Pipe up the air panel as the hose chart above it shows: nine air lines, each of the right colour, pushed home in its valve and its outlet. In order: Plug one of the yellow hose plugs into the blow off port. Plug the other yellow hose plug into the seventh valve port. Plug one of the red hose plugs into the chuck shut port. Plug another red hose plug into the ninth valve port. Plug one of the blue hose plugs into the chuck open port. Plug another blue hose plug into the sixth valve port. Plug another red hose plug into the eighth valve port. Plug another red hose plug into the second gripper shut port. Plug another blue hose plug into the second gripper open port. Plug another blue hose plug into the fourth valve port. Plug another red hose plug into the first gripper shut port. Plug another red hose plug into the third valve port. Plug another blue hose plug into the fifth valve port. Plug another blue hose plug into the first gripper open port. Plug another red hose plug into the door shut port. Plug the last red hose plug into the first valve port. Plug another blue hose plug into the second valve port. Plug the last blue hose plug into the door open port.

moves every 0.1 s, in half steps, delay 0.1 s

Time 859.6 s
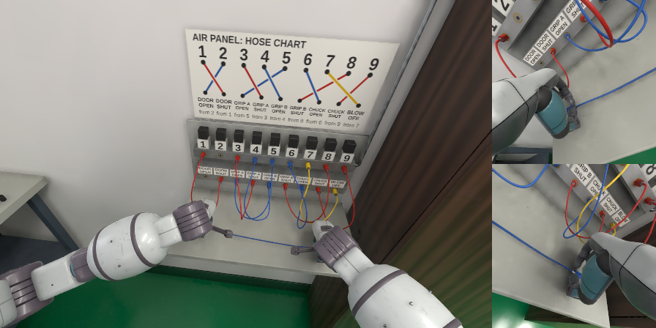C539 R570677353518598503521493597007t525538633i526577635m509554593e595608219 L469674370484598508492507401000t524456633i527428636m508444580e369651306

Rt500502500i500499500m500501500
Ri500501501m500500501
hold
Ri500499500
R498500498t499504500i500495500
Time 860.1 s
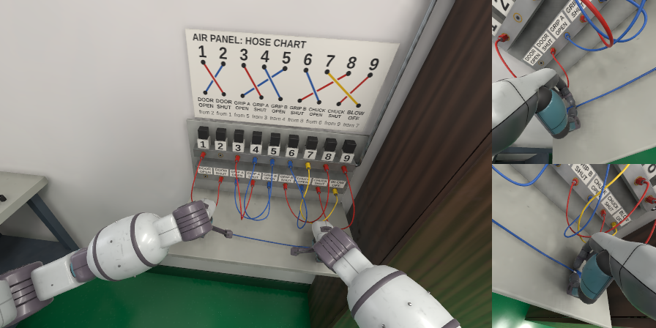C539 R570677354519598503521493597005t525540633i527576635m509554593e595609219 L469674370484598508492507401000t524456633i527428636m508444580e369651306

Rt499505500
Ri501495500
Rt500499500i500499500
Rt501501498i501497498m500500499
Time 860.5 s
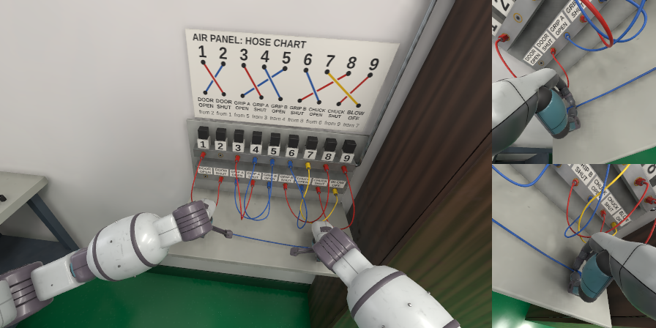C539 R570677354519598503521493597000t524544633i527572636m509554593e595609219 L469674370484598508492507401000t524456633i527428636m508444580e369651306

Rm500500497
R500502502t501503499i501497499m500499496
Ri500497499m500500496
R500500500t500503500m500500496
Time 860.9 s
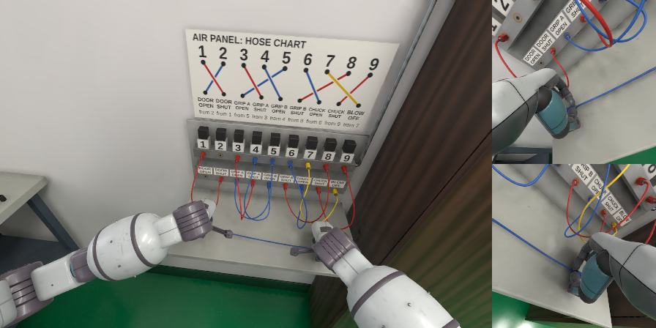C539 R570677354519598503521493597000t524543632i528571635m509554590e595609219 L469674370484598508492507401000t524456633i527428636m508444580e369651306

R500498500t500504499i500497499m500500496
R500492500m500500496
R500484500i501496499m500500496
R502476500t501504499i501495498m500500496
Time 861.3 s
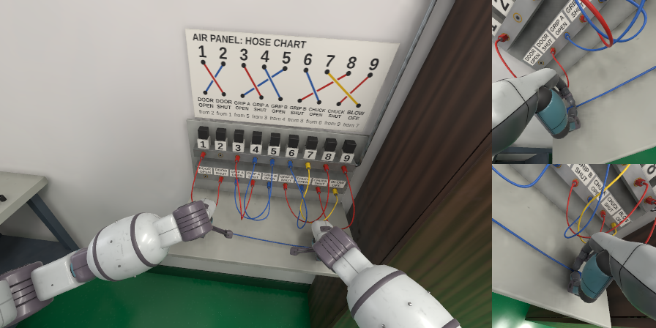C539 R570676354519598503521493597000t524544633i527571635m509554585e595609219 L469674370484598508492507401000t524456633i527428636m508444580e369651306

R500474500m500500496
R500482500t501505498
R500492500m500501498
Ri501495497m500501498
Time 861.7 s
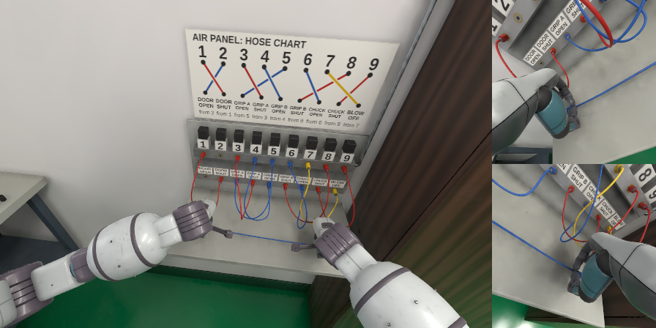C539 R570672354519598503521493597000t524544633i527570636m509554580e596607219 L469674370484598508492507401000t524456633i527428636m508444580e369651306

Rm500502498
R502502500t501506498i501494497m500501499
R500514500
R500524500t501507497i501493496
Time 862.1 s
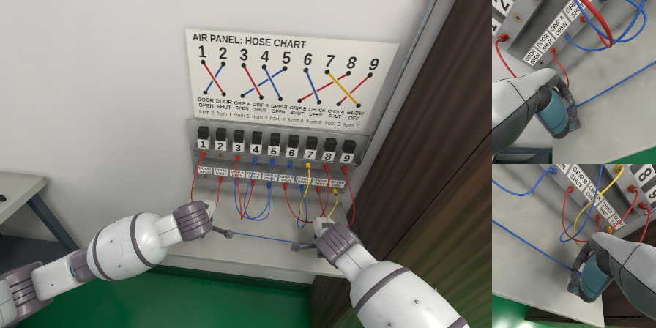C539 R570672354519598503521493597000t525544633i527570636m509556578e596607219 L469674370484598508492507401000t524456633i527428636m508444580e369651306

R500526500
R500518500
R500510500t500507497i501494498
hold
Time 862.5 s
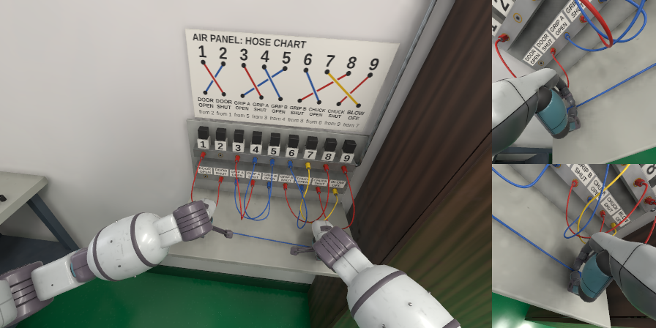C539 R570677354519598503521493597000t525545633i528568634m509556578e595609219 L469674370484598508492507401000t524456633i527428636m508444580e369651306

Ri501494497
Rt501509496i501493497
L500500500
Rt501504497i501498498m500499503
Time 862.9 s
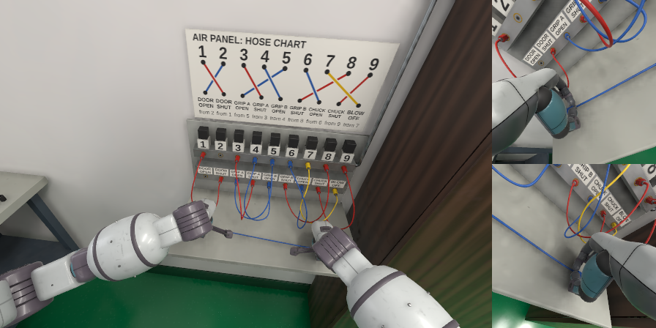C539 R570677354519598503521493597000t524545633i528568635m509556578e595609219 L469674370484598508492507401000t524456633i527428636m508444580e369651306

Rt500496500i499507500m500498509
Rt500490502i498513501m500499509
Rt500489502i498513501m500500508
Rt500492500i498511501m500500507
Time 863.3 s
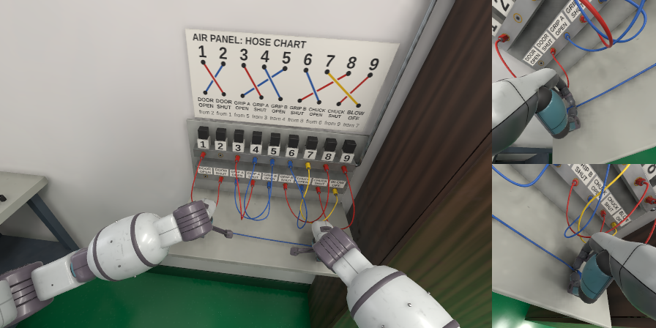C539 R570677354519598503521493597005t524540634i526576635m509554587e595609219 L469674370484598508492507401000t524456633i527428636m508444580e369651306

Ri499503500m500500505
hold
Ri500498500
Rt500501500
hold
R504494496
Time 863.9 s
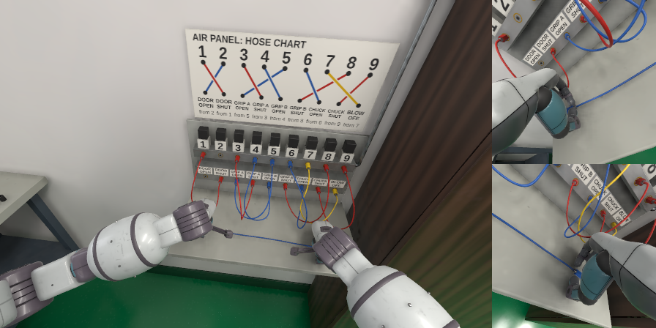C539 R570677354519598503521493597013t524535633i526581636m509554593e595609219 L469674370484598508492507401000t524456633i527428636m508444580e369651306

R507486489502500500500
R512474481504500500500e517482476
R513468474504500500500
R515470476
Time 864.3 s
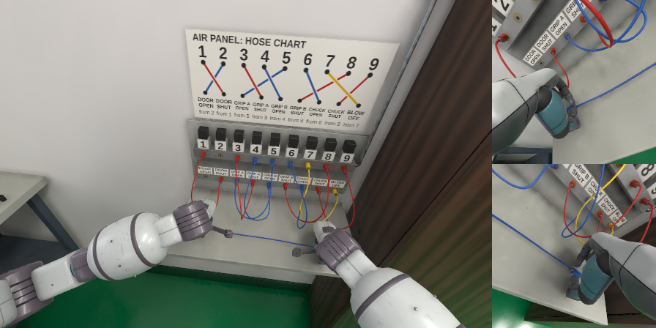C539 R571675352519598505521491597012t524536633i526581636m509554593e596608216 L469674370484598508492507401000t524456633i527428636m508444580e369652306

R510478483502500500500
R505488491
hold
hold
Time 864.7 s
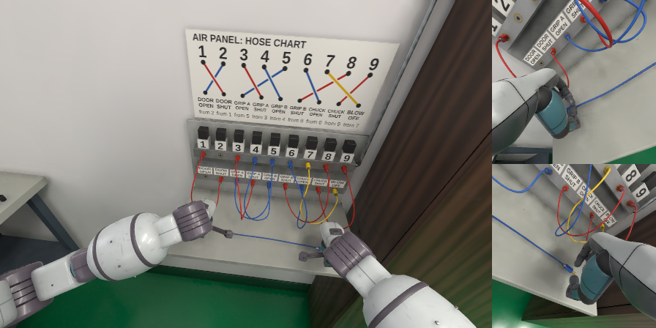C539 R574670348519598506521489597012t524536633i526581636m509554593e599605212 L469673370484598508492507401000t524456633i527428636m508444580e369652306

hold
R497504508498504500500i500498500
R494510517498512500500t500504500i501495500
R489518525496518500500
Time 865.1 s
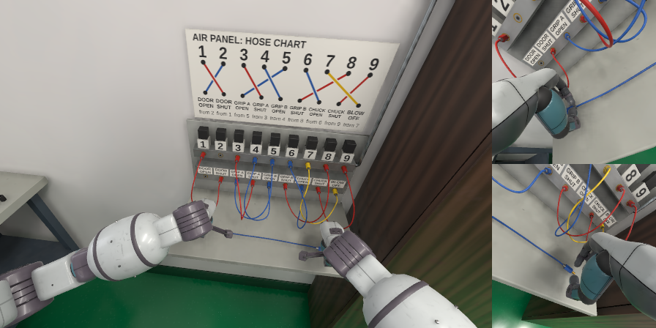C539 R573670348519598506522490597012t524536633i526581636m509554593e599605212 L469673370484598508492507401000t524456633i527428636m508444580e369652306

R489524529496522500500
R490526523496516500500t500500499i500498499
R495526513498508500500t500498500i499500500
R500520502t500501500
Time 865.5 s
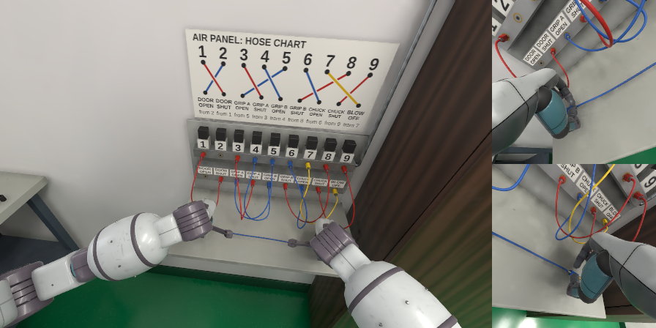C539 R571674353518598501534493594006t524539633i527576635m509554593e594610221 L469674370484598508492507401000t524456633i527428636m508444580e369652306

R498514500t500502499i500497499m500500499
Rt500502500i500501500m500500501
Ri500501500
Rm500500501
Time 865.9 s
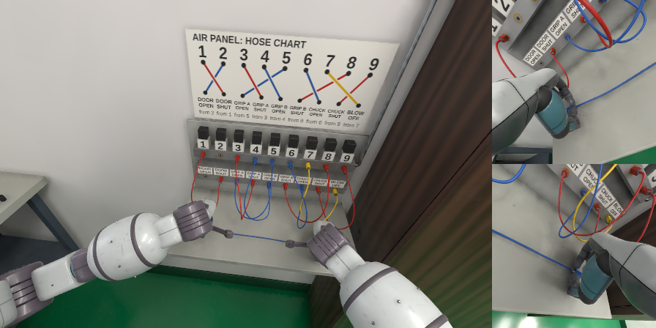C539 R571677354518598500535493593004t524540632i527575635m509554592e593611221 L469673370484598508492507401000t524456633i527428636m508444580e369652306

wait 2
Rt500501500i500498500
Rt500505500i500495500
hold
Ri501495500
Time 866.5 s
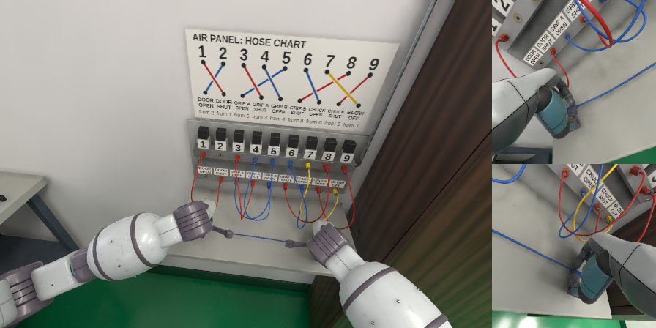C539 R571677354519598500535493593003t524541633i527575635m509554593e593611221 L469674370484598508492507401000t524456633i527428636m508444580e369652306

Rt500500499i500499499
R500502500t501501498i501497498m500500497
Rm500500496
Rt501503499i501496499
